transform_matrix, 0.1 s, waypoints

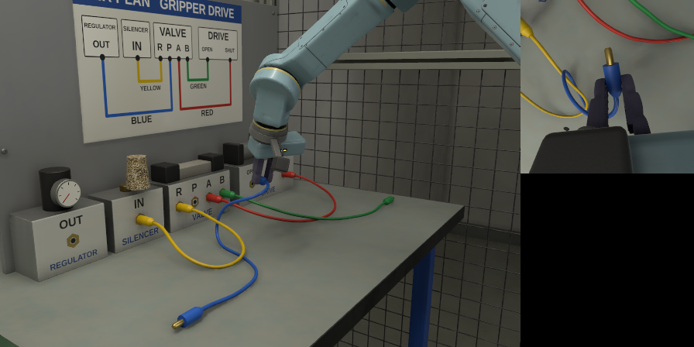R 672 -44 121, 33 -16 -93, -43 -90 0, 15. Base. Camera 140 681 324, 58 -79 -21, -81 -59 0
matrix: 0.840 -0.428 0.332 0.672 -0.398 -0.904 -0.158 -0.044 0.368 0.000 -0.930 0.121; gripper: 0.015
base: 0.000 0.000 0.000

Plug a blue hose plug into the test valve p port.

matrix: 0.893 -0.281 0.353 0.699 -0.261 -0.960 -0.104 -0.030 0.368 0.000 -0.930 0.121; gripper: 0.000
base: 0.000 0.001 0.000
